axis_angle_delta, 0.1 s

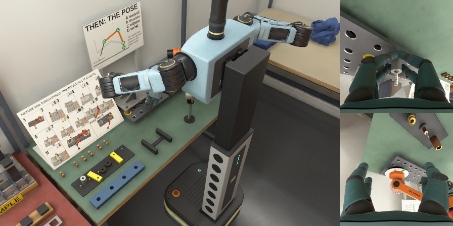R 251 -419 1041, 41 29 -87, -58 81 0, 112, tips 19 -66 131, 19 66 131, -19 66 131, -19 -66 131. L 340 110 915, 30 22 -93, -60 80 0, 0, tips 19 7 126, 19 -3 125, -19 -15 130, -19 15 130. Base. Camera -520 880 1987, 48 -52 -70, -74 -68 -1

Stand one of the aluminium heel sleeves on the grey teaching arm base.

right position: 0.0 0.0 0.0; rotation: -1.00 -0.04 0.04 0.1; thumb: 0.0 0.0 0.0; index: 0.0 0.0 0.0; middle: 0.0 0.0 0.0; ring: 0.0 0.0 0.0
left position: -0.1 -0.1 -0.7; rotation: -0.90 -0.17 -0.41 0.1; thumb: 0.0 -1.2 -0.7; index: 0.0 1.9 -1.2; middle: 0.0 3.4 -2.1; ring: 0.0 -3.3 -2.2
base: 0.0 0.0 0.0
